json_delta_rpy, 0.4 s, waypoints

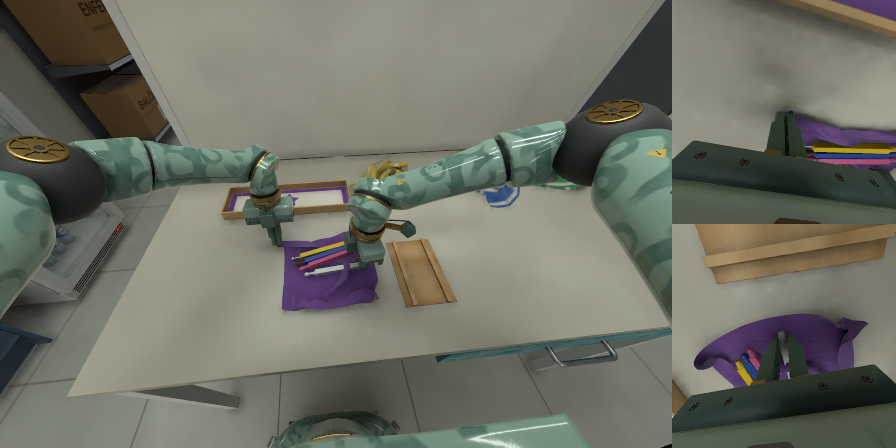R 462 -101 821, 0 0 -100, -99 -10 0, 12. L 554 115 822, -18 0 -98, 1 -100 0, 2. Base. Head -6 49. Camera 169 -8 1309, 66 -6 -75, -10 -100 0

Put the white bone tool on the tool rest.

{"right": {"position": {"x": 0.2, "y": -4.0, "z": -0.6}, "rotation": {"roll": 0.0, "pitch": 0.5, "yaw": 0.3}, "grip": 0.00}, "left": {"position": {"x": 0.2, "y": 0.2, "z": 0.0}, "grip": 0.05}, "base": {"forward": 0.0, "left": 0.1, "turn_left": 0.0}, "head": {"pan": 0.9, "tilt": 0.0}}
